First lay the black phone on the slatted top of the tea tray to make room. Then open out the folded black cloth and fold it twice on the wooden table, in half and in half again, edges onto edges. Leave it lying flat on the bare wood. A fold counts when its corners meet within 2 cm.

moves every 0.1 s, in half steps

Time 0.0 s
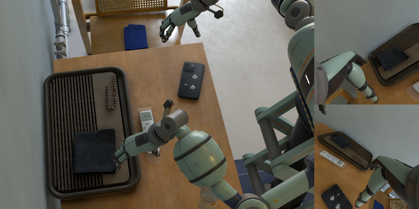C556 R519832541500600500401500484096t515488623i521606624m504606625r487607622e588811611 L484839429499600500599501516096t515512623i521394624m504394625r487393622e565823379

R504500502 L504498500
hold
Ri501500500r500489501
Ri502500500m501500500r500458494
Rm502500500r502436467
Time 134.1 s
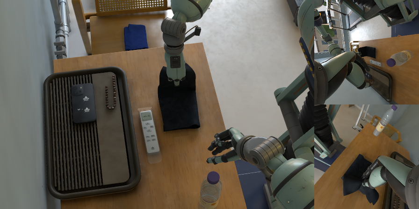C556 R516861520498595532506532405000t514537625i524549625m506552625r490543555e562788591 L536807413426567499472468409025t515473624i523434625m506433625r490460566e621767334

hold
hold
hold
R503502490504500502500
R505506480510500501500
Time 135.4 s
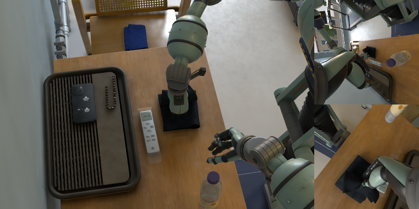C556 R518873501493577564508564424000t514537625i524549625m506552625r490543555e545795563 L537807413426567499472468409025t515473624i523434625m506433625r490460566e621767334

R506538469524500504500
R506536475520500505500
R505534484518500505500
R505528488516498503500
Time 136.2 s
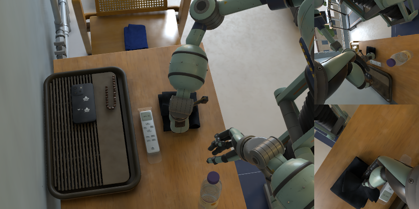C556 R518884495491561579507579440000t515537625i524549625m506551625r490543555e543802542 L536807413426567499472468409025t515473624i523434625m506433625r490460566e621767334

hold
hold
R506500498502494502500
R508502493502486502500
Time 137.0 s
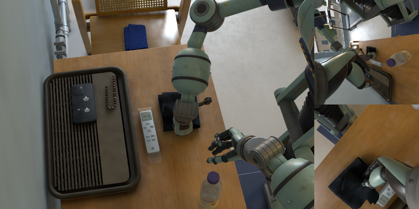C556 R519885494481559579514581443000t515537625i524549625m506551625r490543555e543802540 L537807413426567499472468409025t515473624i523434625m506433625r490460566e621767334

hold
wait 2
Rt504536483i494485493m498487492r500500501
Rt502519492i498498498m499498497r500498505
Rt500498498i499512500m499511500r500499505
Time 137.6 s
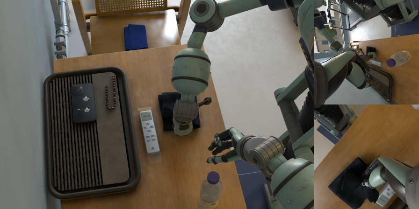C556 R519885494482559579514581443000t516538625i526551626m508553624r490542558e543802540 L537807413426567499472468409025t515473624i523434625m506433625r490460566e621767334

Rt499490499i499517501m499515501r500497507
Rt500486499i500516499m499514501r500498507
Ri499511499r500499505
Rt500496500i499504500m499502500
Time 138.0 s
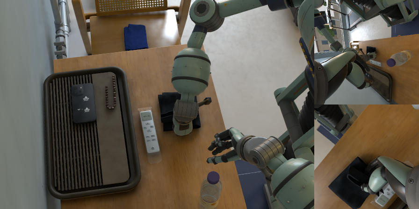C556 R519885494482559579514581443027t515526624i524568625m506568625r490540566e543802540 L537807413426567499472468409025t515473624i523434625m506433625r490460566e621767334

Ri499500501
Rt500503501i500501501
Rt501510498i499497499m500496499r500500499
Rt501516496i499494498m500493498r500500497
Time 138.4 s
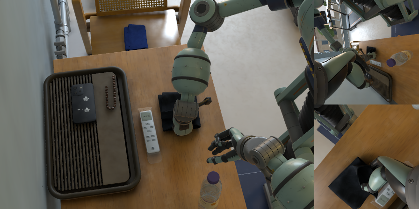C556 R519885494482559579514581443020t516531624i523567625m506566625r490540565e543802540 L537807413426567499472468409025t515473624i523434625m506433625r490460566e621767334

Rt501511497i499495498m500494498
Rt500503500i500499500m500498500r500500497
Rt499496502m500501501r500500497
Rt499495502
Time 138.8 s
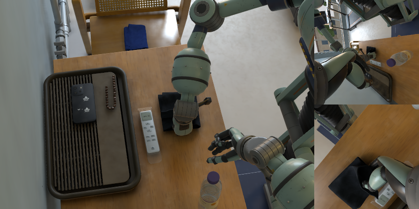C556 R519885494482559579514581443012t516537623i523565625m506562624r490540561e543802540 L537807413426567499472468409025t515473624i523434625m506433625r490460566e621767334

Rr500501498
hold
Rt500498500r500501501
Rr500500502
Rt500498501r500499503
Ri501501501
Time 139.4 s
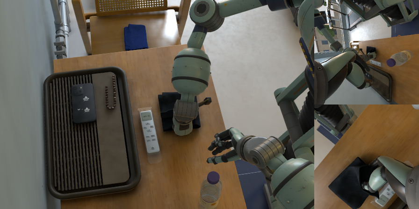C556 R519885494482559579514581443017t515532624i524565625m506563625r490540563e543802540 L537807413426567499472468409025t515473624i523434625m506433625r490460566e621767334

hold
Rr500500501
Ri500499500r500500501
R504498498
R506496494498500500500r500500501
R505496488
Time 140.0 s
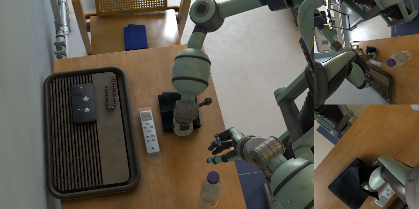C556 R519885492482559578514580442017t515532624i524565626m506563625r490540564e543802539 L536807413426567499472468409025t515473624i523434625m506433625r490460566e621767334

R505498484498500500500
R505498482
R505496480498500500500
R506494477
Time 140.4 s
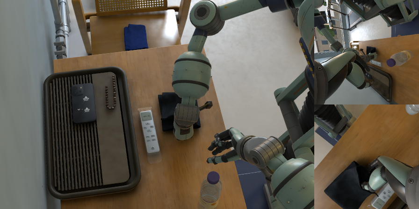C556 R520884488482560578514580441017t515532624i524565626m506563625r490540564e543803536 L536807413426567499472468409025t515473624i523434625m506433625r490460566e621767334

R506494477496500500500e498498470
R507490479496500500500
R505484480494500498500
R505478480492500499500t500497500i500499500m500501501r500500502
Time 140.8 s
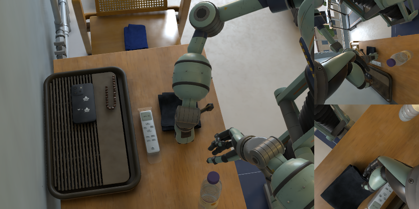C556 R520882483482564575514577438017t515532624i524565626m506563625r490540565e542802534 L536807413426567499472468409025t515473624i523434625m506433625r490460566e621767334

R505470482488500499500t500495500i500502500m500504501
R505464484486500497500t500495500
R505460486486500495500
R505460488486500495500
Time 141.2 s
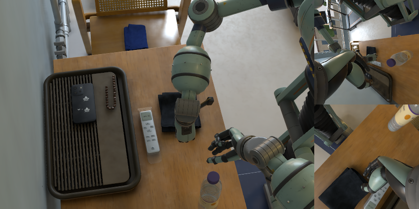C556 R521875479484572568516570430024t515527624i524567626m506566626r490540566e541799537 L537807413426567499472468409025t515473624i523434625m506433625r490460566e621767334

R505462490488500497500
R503470492490500499500
R503478492492500499500
R504488496496500498500
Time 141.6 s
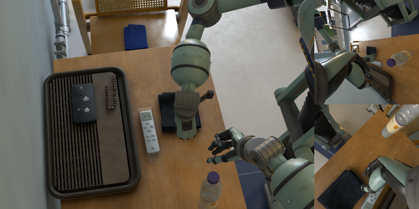C556 R521869476485577562517564425025t515527624i524567626m506567626r490540566e541797540 L537807413426567499472468409025t515473624i523434625m506433625r490460566e621767334

R504494500
hold
hold
R501488510496504498500t500499500m500501500
R501478520490508499500t500496500i500504500m500504500
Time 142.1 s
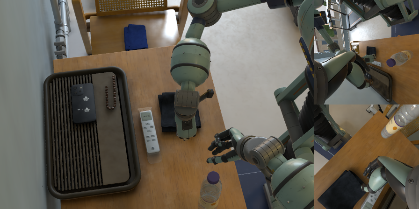C556 R521868477486578561517563424025t515527624i524567626m506567626r490540566e541796542 L536807413426567499472468409025t515473624i523434625m506433625r490460566e621767334

R500466530486510499500t500492500i500507500m500508500
R501458538484514497500t500490500i500510500m500510500
R499452546480518495500
R498452552476518496500
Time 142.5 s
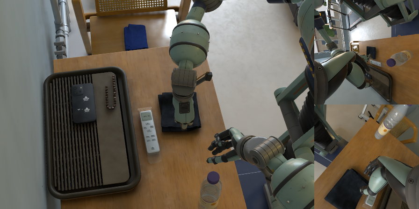C556 R520860484493585552509552415044t515518624i524576626m506576626r490540566e543794557 L536807413426567499472468409025t515473624i523434625m506433625r490460566e621767334

R498456558476520498500e526484582
R499460566476522498500e532480584
R495468573476522500500
R496478577476522502500
